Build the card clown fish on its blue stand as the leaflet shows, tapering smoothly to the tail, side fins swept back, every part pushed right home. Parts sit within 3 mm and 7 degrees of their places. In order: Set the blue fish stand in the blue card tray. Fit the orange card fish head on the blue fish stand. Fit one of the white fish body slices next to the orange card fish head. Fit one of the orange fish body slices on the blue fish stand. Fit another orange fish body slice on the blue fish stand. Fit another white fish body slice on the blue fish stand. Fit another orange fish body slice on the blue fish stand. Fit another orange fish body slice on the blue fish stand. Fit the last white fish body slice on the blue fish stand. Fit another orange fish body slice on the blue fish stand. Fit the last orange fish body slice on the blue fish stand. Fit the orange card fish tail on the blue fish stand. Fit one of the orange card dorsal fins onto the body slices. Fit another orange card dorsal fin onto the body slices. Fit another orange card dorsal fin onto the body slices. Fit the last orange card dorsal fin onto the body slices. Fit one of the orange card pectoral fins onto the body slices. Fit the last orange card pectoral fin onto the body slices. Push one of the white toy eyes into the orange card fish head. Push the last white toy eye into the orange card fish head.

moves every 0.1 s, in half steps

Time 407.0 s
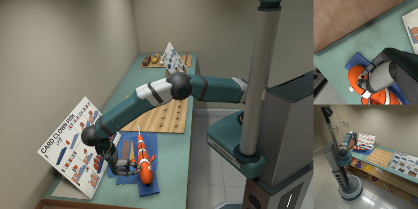C531 R465672412588545514454589497004t516533624i516560625m506545563e513590427

R512504504
R511506505
R509506505
R505504503
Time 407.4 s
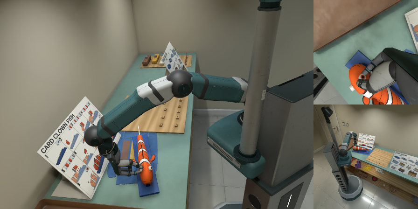C531 R467673413588545514455589497004t516533624i516560625m506545563e513588428

R502502501
hold
hold
Rt501507499i501494499
Rt500502500i500499500
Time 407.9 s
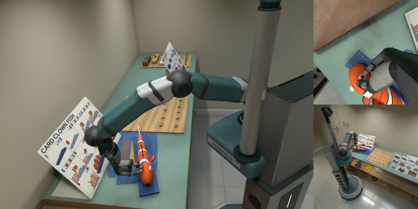C531 R467674413588545514454589497004t516533624i516560625m506545563e513588428

Rt500499500i500502500
Rt500497500i500504500
Rt500494500i500506500m500500501
Rt500494500i500507500m500498504
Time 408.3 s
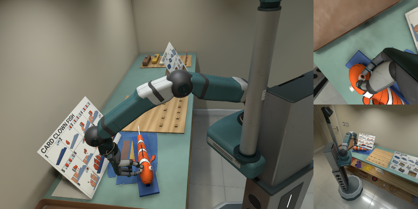C531 R467674413588545514455589497010t515529624i516564625m506545563e513588428

Rm500497505
Rm500499506
R496498498m500500506
R484490492m500501506
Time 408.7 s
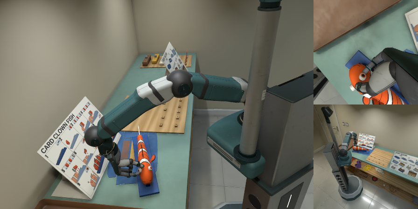C531 R467674413588545514454589497015t515525624i516569625m506543570e513588427

R477486488m500500502
R484492492m500501502
hold
hold
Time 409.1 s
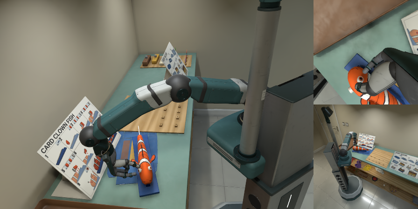C531 R464672411588545514454589497016t515525624i516569625m506544574e512592427

hold
hold
R494494499
R490490497
R493494496
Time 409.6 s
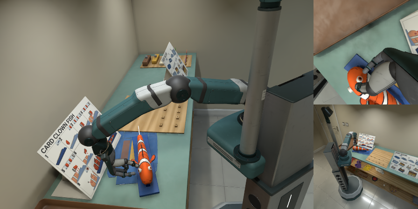C531 R462671411588545514454589497016t515525624i516569625m506544574e512593427

R498498499
hold
hold
Rt500505500i500497500
hold
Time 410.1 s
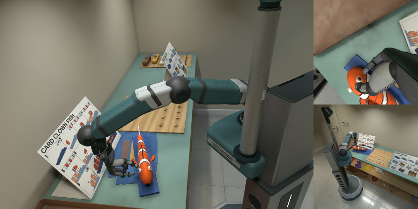C531 R462670411588545514454589497015t515526624i516569625m506544574e512593427

Ri500497500
Rt500504500i500496500
Rt500504500
Ri500496500
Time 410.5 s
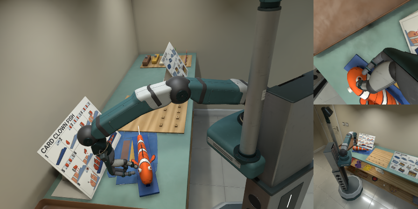C531 R462670411588545514454589497007t516532624i516564625m506544574e512593427

Rt500504500i500496500
Rt500504500i500496500
Rt500504500i500496500
Rt499504500i500496500
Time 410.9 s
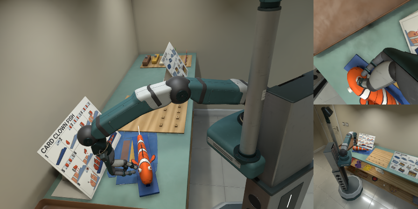C531 R462671411588545514454589497000t516536624i516560625m506544574e512593427

Rt499504500i500496500
Rt499504500i500496500
Rt500504500i500495500
Rt500504500i500495500
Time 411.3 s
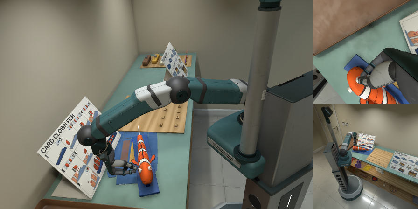C531 R462670411588545514454589497000t515541625i516555626m506544574e512593427

Rt500502499i500498499
R502500501t501507498i501494498m500500499
R504502502t501511496i502490496m500500497
R507504504t501512496i502489496
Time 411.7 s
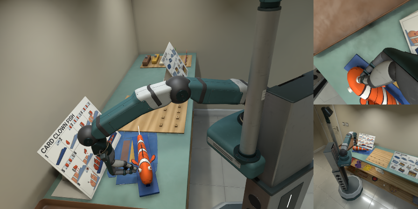C531 R462671411588545514455589498000t515543624i516553626m506544573e512593427

R511504505i502489496m500500497
R512506506m500500497
R512506506m500500497
R509504505m500500497
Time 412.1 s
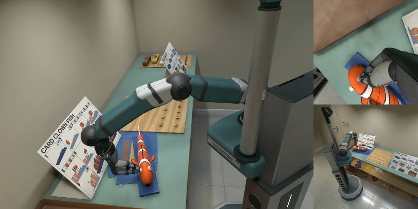C531 R465672412588545514455589497000t515543624i517553626m506544569e513590427

Rm500500497
R498498499m500500497
Rm500500497
R498498499m500500497
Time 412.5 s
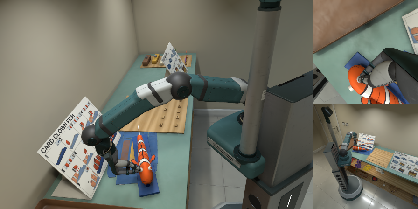C531 R465672412588545514454589497000t515543624i517553626m506544565e513590427

R498498499m500501498
R498498499
R498498499m500501499
R498500499
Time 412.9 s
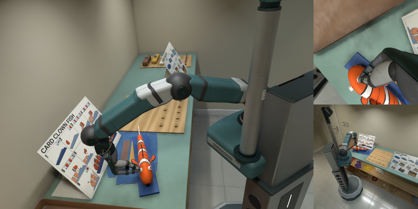C531 R464672412588545514454589497000t515543624i517553626m506545563e512590427

R495498497
R486492493
R480486487
R485490490
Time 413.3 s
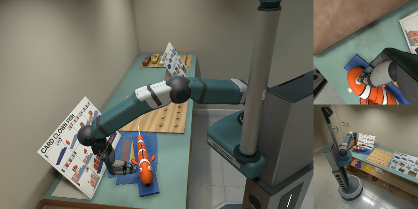C531 R462670410588546514454589498000t515543624i517553626m506545563e511594426

hold
hold
hold
R492484498499500502500t501506498i501494498m500499501
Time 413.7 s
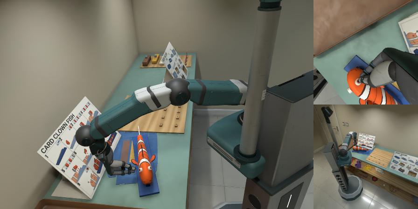C531 R461669410588546514454589498000t515543624i517553626m506545563e511595426

R485466495t500486502i498513502m500498504
R483440494499500502500t500464502i498533502m500500506
R486420497500500504500t500459500i498536500m500499506
R490416502499500506500t500470498i500524498m500500504
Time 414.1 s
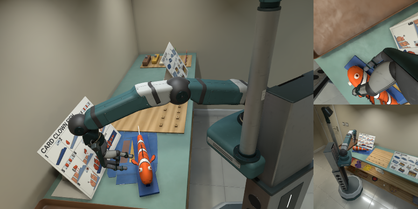C531 R457656409586548514451587497041t515508626i515585627m506544569e511594426

R494424504i500513498m500500506
R496440503499500502500m500500505
R500456504499500502500
R503476504
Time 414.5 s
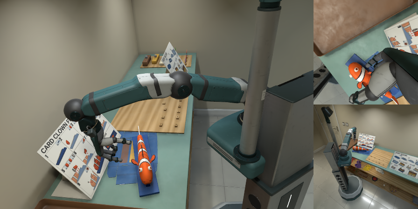C531 R456644409585551513449586496054t515500624i515594626m506544574e513589427

hold
R500500500
hold
hold
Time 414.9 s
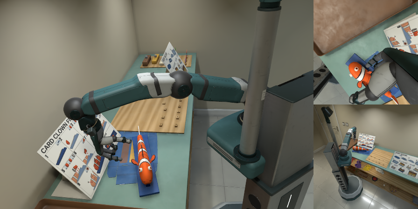C531 R456643410585550513450586496054t515499624i515594626m506544574e513588427

hold
hold
hold
hold
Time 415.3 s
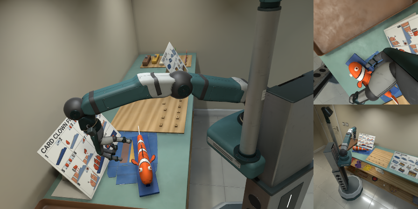C531 R456644410585550513450586496054t515499624i515594626m506544574e513588427

hold
hold
hold
hold
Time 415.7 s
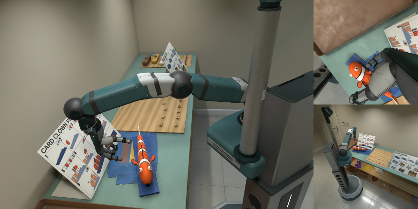C531 R456644410585550513450586496054t515499624i515594626m506544574e513588427

done
